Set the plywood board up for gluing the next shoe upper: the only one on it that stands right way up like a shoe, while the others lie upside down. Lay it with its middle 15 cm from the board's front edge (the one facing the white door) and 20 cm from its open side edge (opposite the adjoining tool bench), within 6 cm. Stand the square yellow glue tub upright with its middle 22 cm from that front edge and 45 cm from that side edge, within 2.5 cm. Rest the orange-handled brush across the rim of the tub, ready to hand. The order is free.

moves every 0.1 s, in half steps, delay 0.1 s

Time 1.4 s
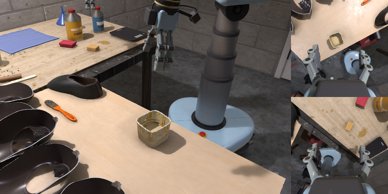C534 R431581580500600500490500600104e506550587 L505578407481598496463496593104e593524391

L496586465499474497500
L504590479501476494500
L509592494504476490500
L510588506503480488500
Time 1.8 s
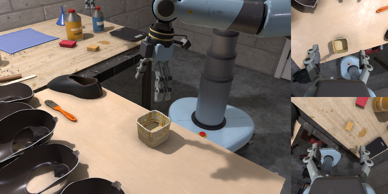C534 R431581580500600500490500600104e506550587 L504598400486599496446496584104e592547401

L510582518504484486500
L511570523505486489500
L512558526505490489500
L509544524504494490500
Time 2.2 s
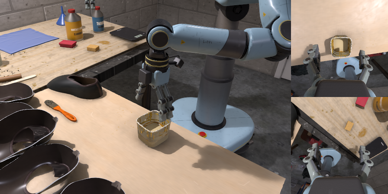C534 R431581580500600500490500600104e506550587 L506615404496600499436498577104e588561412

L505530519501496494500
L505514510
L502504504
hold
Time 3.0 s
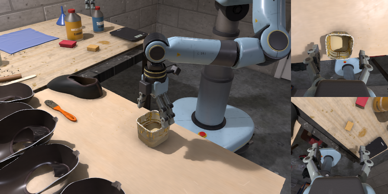C534 R431581580500600500490500600104e506550587 L508624408500600500435500576104e587567418

L503544502500502500500
L502536501
L500526500500500500473
L500514500
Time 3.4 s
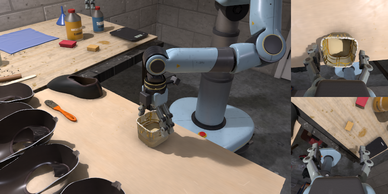C534 R431581580500600500490500600104e506550587 L508633408501600501435500576103e586570422

L500506500
hold
hold
hold
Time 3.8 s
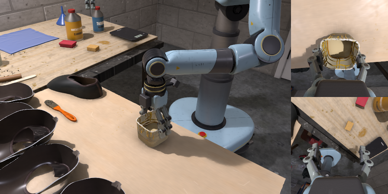C534 R431581580500600500490500600104e506550587 L508633408501600500435500576086e586570423

hold
L500486500
L500472500
L497464498
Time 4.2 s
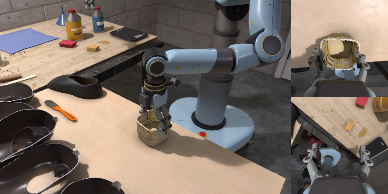C534 R431581580500600500490500600104e506550587 L508631408501600500435500576086e586569421

L495464497
L494476499
hold
L500498500
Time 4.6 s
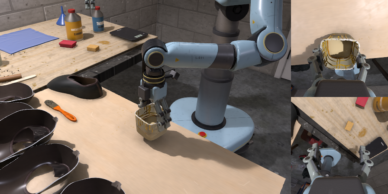C534 R431581580500600500490500600104e506550587 L507626408501600501435500576086e585568419

hold
hold
hold
L482498491500496500500
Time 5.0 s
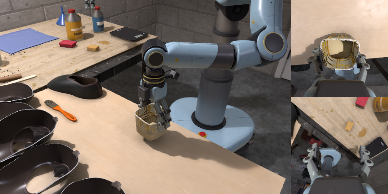C534 R431581580500600500490500600104e506550587 L507626408501600501435500576086e586568419

L461498483500494500500
L445498478500490500500
L439498474497486501500
L437498473497484501500
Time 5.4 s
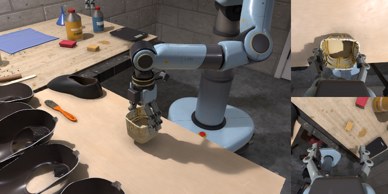C534 R431581580500600500490500600104e506550587 L496626403501600501430500571086e573569423

L439502474497484501500
L445508478499488502500
L455512482499490502500
L466518486
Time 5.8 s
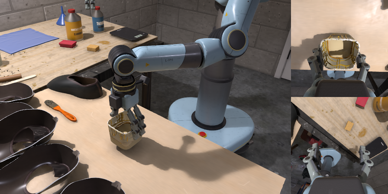C534 R431581580500600500490500600104e506550587 L484628398501600501423500564086e558566427

L477522491
L489520495
L497516498500500500516
L498510499
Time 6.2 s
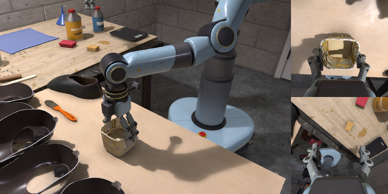C534 R431581580500600500490500600104e506550587 L481633396501600501422500563086e552565429

hold
L502500501
hold
hold
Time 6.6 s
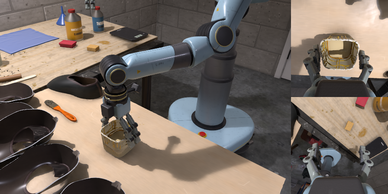C534 R431581580500600500490500600104e506550587 L481633396501600501422500563104e552565429

hold
hold
L500476500
R502500501499500502500 L499450502
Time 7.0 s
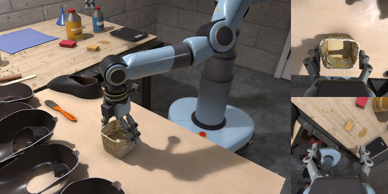C534 R431581580500600500490500600104e506550587 L481632397501600501422500563104e553565429

R502498501500500504500 L491428506499506502500
R500498500500500504500 L482422515499516502500
R498498499500500504500 L465434526497526501500
R500500500499500506500 L454452537497534501491
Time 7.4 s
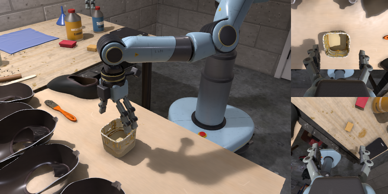C534 R431581580497600500490500600104e507551587 L477617400499600499430500571104e552563428

R500500500500500507500 L450466542497538501500
R499500502499500509500 L452470541499538502484
R498498499499500509500 L454472537499538502500
R500500500499500509500 L457474535497538501493
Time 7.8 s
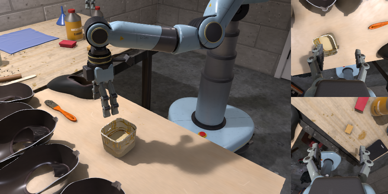C534 R430581580490600500490500600104e509554587 L466610408498600498453501589088e543562435

R500500500499500509500 L460476534497538501500
R499498502498500511500 L460476534499538502492
R500498500498500511500 L461476533498538503500
R500500500498500511500 L461476533496538502493
